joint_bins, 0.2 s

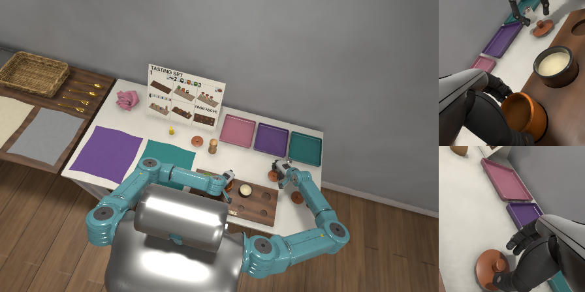R joints 62 68 -81 88 82 -31 -7, 507 -384 875, 0 0 -100, 90 43 0, 44, tips 15 18 125, 21 77 125, 4 78 125. L joints 62 -1 -92 94 22 -79 73, 392 -127 879, 0 1 -100, -91 42 1, 60, tips 15 -9 124, 21 -85 125, 4 -83 125. Torso joints 355. Base. Camera -17 -52 2051, 46 0 -89, 18 -98 10

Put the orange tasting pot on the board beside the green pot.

123 124 127 122 128 133 125 108 128 130 128 128 126 128 128 127 128 126 128 127 125 126 131 128 120 128 128 128 128 128 128 129 128 129 128 128 128 128
